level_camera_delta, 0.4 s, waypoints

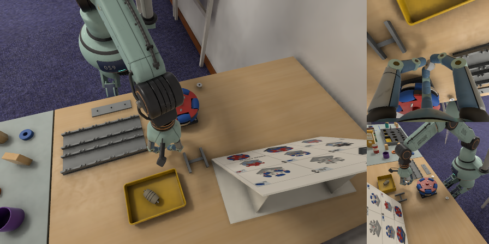R -42 523 218, -1 100 -1, -86 0 51, 15, tips 0 -13 142, 16 4 144, -17 4 145. Base. Camera 572, 2 86 50, 100 -3 0

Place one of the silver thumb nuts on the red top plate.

R522457513487434511485t500500499i488498495m512498495 B500500500
